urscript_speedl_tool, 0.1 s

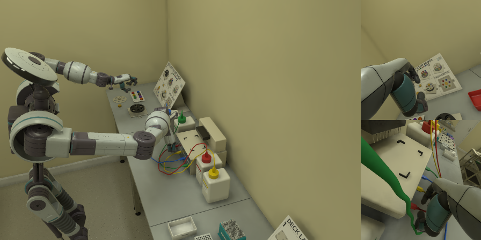R -66 1339 1638, 1 97 24, 26 23 -94, 11, tips 24 36 133, 26 81 135, 9 54 93. L -359 1151 2119, 46 83 31, -69 56 -46, 16, tips 24 -33 133, 26 -84 135, 9 -54 93. Base. Camera 1394, 0 56 83, 100 0 0

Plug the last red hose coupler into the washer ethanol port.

speedl(in_tool([-0.094, 0.003, -0.101, 0.00, 0.00, -0.09]), a=5) # right
rq_move(228) # right
set_thumb([0.000, 0.000, 0.000]) # right
set_index([0.000, 0.000, 0.000]) # right
set_middle([0.000, 0.000, 0.000]) # right
speedl(in_tool([0.000, 0.000, 0.000, 0.00, 0.00, 0.00]), a=5) # left
rq_move(220) # left
set_thumb([0.000, 0.000, 0.000]) # left
set_index([0.000, 0.000, 0.000]) # left
set_middle([0.000, 0.000, 0.000]) # left
set_base([0.000, 0.000, 0.00])
